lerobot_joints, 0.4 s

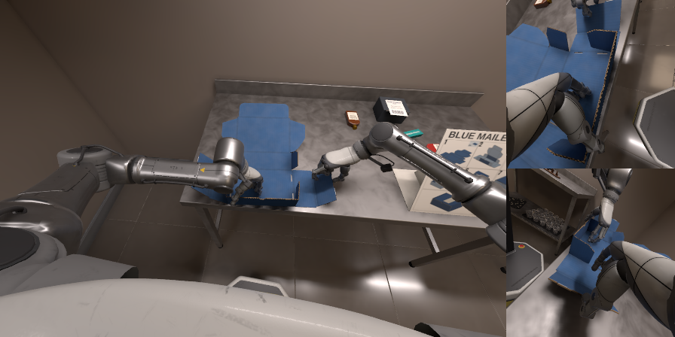R joints 41 50 -48 96 104 -68 -57, 548 -185 63, -14 11 -98, -10 99 13, 34, tips 14 16 123, 17 84 125, 7 47 80, -11 44 72. L joints 43 44 -73 125 44 -76 50, 445 88 42, -35 16 -92, -72 58 37, 103, tips 9 8 133, 25 -111 135, 6 -112 135, -12 -114 131. Torso joints 790. Base. Camera 122 11 679, 57 10 -81, 17 -99 0
{"right_j1.pos": 40.5, "right_j2.pos": 50.3, "right_j3.pos": -48.2, "right_j4.pos": 96.4, "right_j5.pos": 104.0, "right_j6.pos": -68.4, "right_j7.pos": -57.3, "right_grip.pos": 33, "right_thumb_x.pos": 13.8, "right_thumb_y.pos": 15.5, "right_thumb_z.pos": 123.3, "right_index_x.pos": 16.5, "right_index_y.pos": 84.4, "right_index_z.pos": 125.1, "right_middle_x.pos": 7.0, "right_middle_y.pos": 46.6, "right_middle_z.pos": 80.1, "right_ring_x.pos": -10.7, "right_ring_y.pos": 43.8, "right_ring_z.pos": 71.6, "left_j1.pos": 42.7, "left_j2.pos": 44.2, "left_j3.pos": -72.6, "left_j4.pos": 124.8, "left_j5.pos": 44.1, "left_j6.pos": -75.6, "left_j7.pos": 50.2, "left_grip.pos": 99, "left_thumb_x.pos": 9.1, "left_thumb_y.pos": 7.9, "left_thumb_z.pos": 132.7, "left_index_x.pos": 24.6, "left_index_y.pos": -110.5, "left_index_z.pos": 135.5, "left_middle_x.pos": 6.4, "left_middle_y.pos": -111.9, "left_middle_z.pos": 134.9, "left_ring_x.pos": -11.9, "left_ring_y.pos": -113.6, "left_ring_z.pos": 131.4, "t1.pos": 790.1, "forward.pos": 0.0, "left.pos": 0.0, "turn_left.pos": 0.0}

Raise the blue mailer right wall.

{"right_j1.pos": 37.3, "right_j2.pos": 48.8, "right_j3.pos": -45.7, "right_j4.pos": 86.8, "right_j5.pos": 108.2, "right_j6.pos": -70.7, "right_j7.pos": -68.8, "right_grip.pos": 26, "right_thumb_x.pos": 14.5, "right_thumb_y.pos": 19.2, "right_thumb_z.pos": 123.7, "right_index_x.pos": 16.6, "right_index_y.pos": 84.6, "right_index_z.pos": 125.1, "right_middle_x.pos": 6.7, "right_middle_y.pos": 46.8, "right_middle_z.pos": 79.7, "right_ring_x.pos": -10.6, "right_ring_y.pos": 43.1, "right_ring_z.pos": 70.8, "left_j1.pos": 43.1, "left_j2.pos": 43.7, "left_j3.pos": -72.9, "left_j4.pos": 122.9, "left_j5.pos": 47.0, "left_j6.pos": -75.3, "left_j7.pos": 48.5, "left_grip.pos": 100, "left_thumb_x.pos": 9.2, "left_thumb_y.pos": 5.8, "left_thumb_z.pos": 133.6, "left_index_x.pos": 24.7, "left_index_y.pos": -112.3, "left_index_z.pos": 134.6, "left_middle_x.pos": 8.6, "left_middle_y.pos": -133.4, "left_middle_z.pos": 130.9, "left_ring_x.pos": -11.2, "left_ring_y.pos": -113.7, "left_ring_z.pos": 131.2, "t1.pos": 789.1, "forward.pos": 0.0, "left.pos": 0.2, "turn_left.pos": 0.0}
